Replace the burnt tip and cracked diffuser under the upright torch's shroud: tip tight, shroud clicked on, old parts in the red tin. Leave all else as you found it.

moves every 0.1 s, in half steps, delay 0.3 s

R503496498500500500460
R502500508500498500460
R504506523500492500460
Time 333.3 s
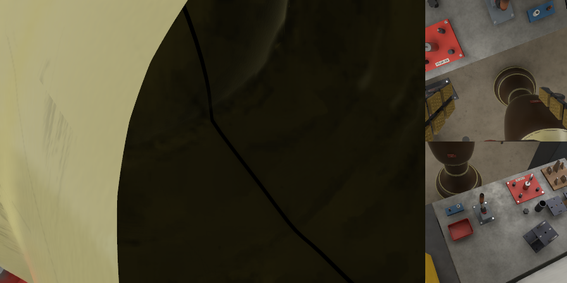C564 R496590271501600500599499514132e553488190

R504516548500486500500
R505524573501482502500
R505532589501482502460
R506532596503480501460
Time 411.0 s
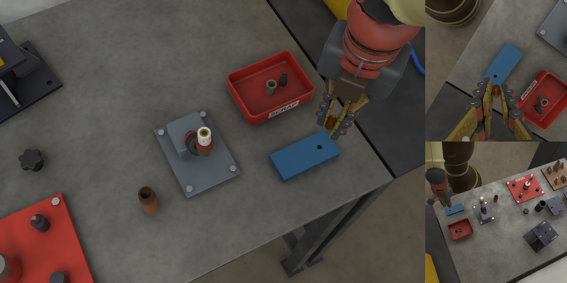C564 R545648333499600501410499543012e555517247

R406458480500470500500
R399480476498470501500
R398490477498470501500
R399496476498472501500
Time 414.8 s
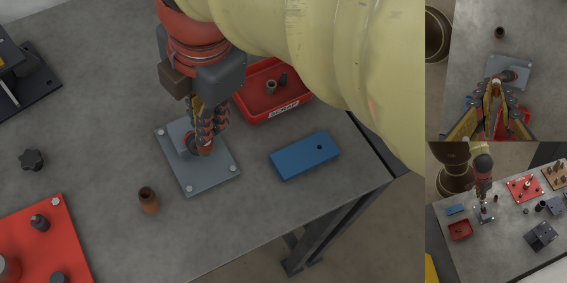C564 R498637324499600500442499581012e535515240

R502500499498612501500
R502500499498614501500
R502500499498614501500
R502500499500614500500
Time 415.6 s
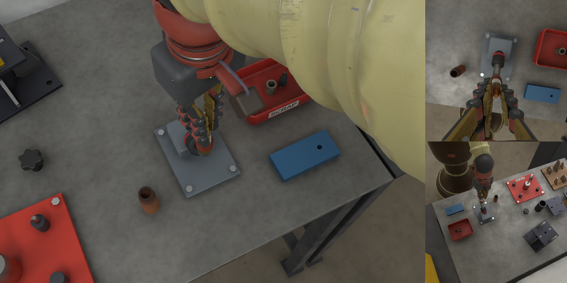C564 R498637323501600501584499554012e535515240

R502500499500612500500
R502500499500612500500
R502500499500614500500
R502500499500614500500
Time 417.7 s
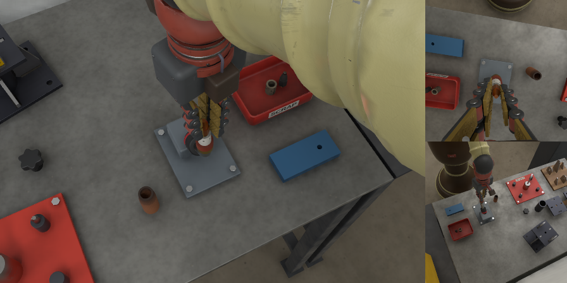C564 R498637324500600500421500439012e535515240

hold
hold
R503496498500500500514
R503496498500500500511
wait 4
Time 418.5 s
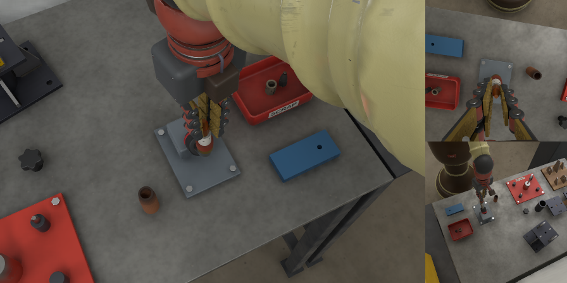C564 R498637324500600500421500439014e535515240

R501496497500498500500
R501498497500470500500
R502498499500430500500
R502498499501402502500
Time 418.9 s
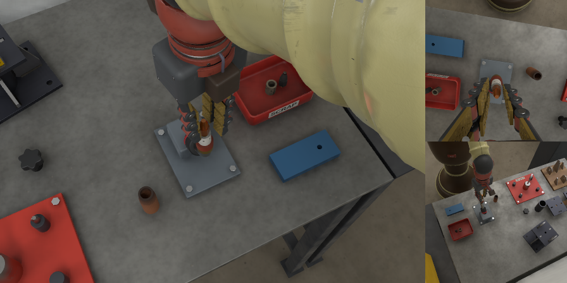C564 R498637324500600500421500439024e535515240

R502498499501390502500
R503498498500388500500
R503496498502388499500
R502496499502388499500
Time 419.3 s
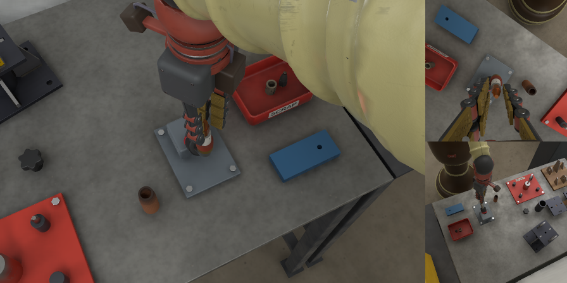C564 R497637324500600499461499408023e535515240

R502496496500388500500
R502496496500388500500
R503496498501388502500
R502496499501388502500
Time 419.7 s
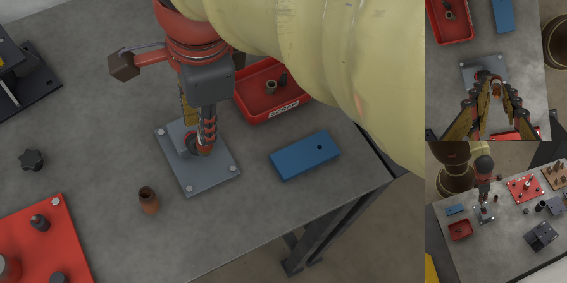C564 R498637324501600500540499408023e535515240

R503496498500388500500
R502496499502388499500
R502496499502386499500
R502496496500386500500
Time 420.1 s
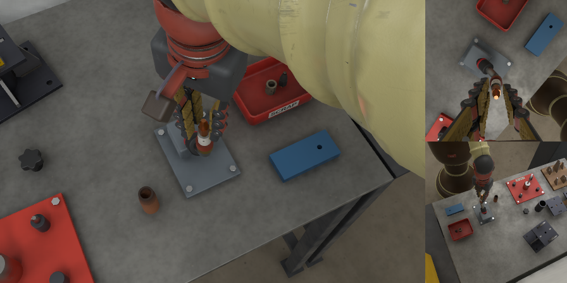C564 R498637324500600500594500465024e535515240

R502494496500388500500
R503496498500388500500
R502496499502388499500
R502496499501388502500
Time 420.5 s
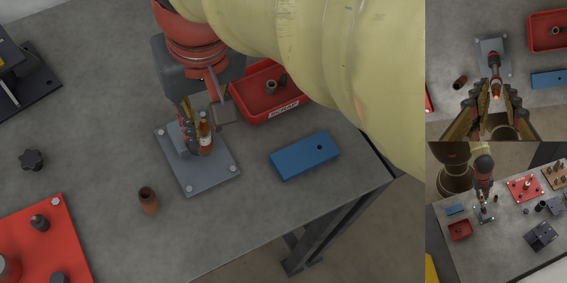C564 R498637324501600500590499544024e535515240

R502496499501388502500
R503496498500388500500
R503496498502388499500
R501496497502388499500
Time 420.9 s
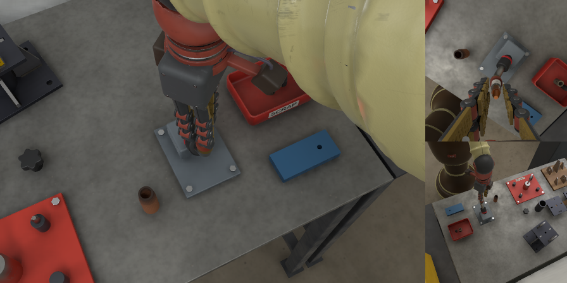C564 R497637324500600500531500595024e535515240

R502496496503388501500
R502496496501388502500
R503496498500388500500
R502496499500412500500
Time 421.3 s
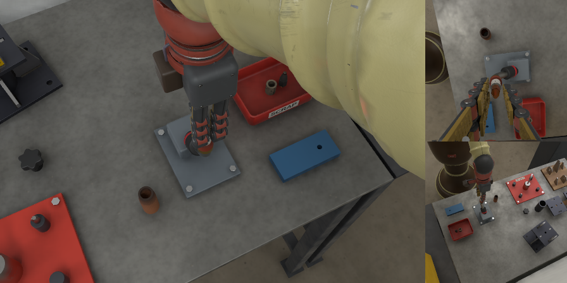C564 R497637324500600500453500588023e535515240

R502496499500454500500
hold
hold
hold
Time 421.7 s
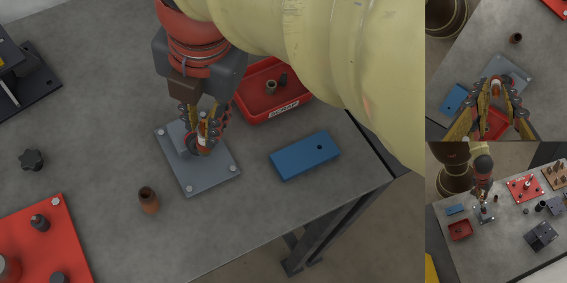C564 R497637324500600500408500538024e535515240

R503496498500500500484
hold
hold
hold
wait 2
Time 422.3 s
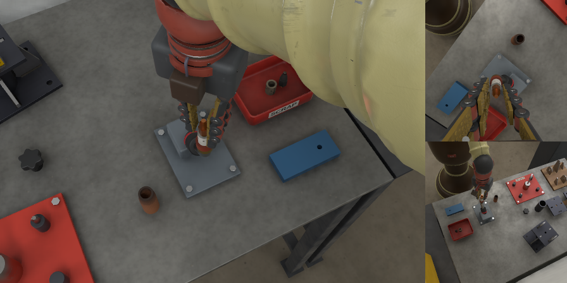C564 R498637324500600500407500537024e535515240

hold
hold
hold
hold
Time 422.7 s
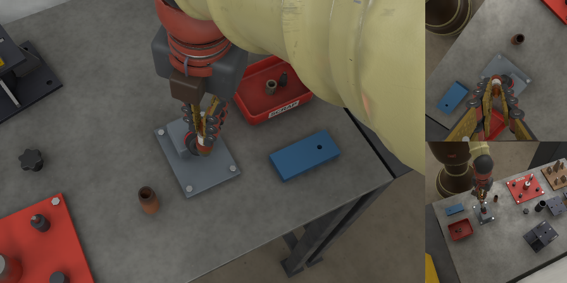C564 R498637324500600500407500537013e535515240

R501496497501524502500
R501496497500566500500
R501496497500600500500
R502496499500612500500
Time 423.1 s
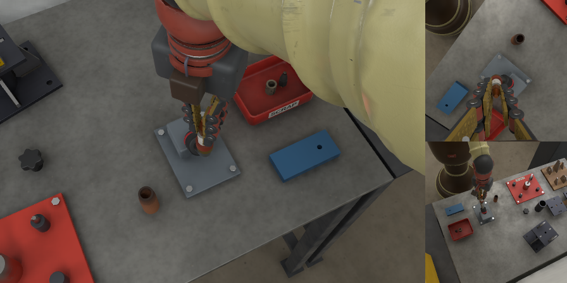C564 R498637324500600500407500537012e535515240

R502496499500612500500
R502496499500612500500
R502496499500612500500
R502496499500612500500
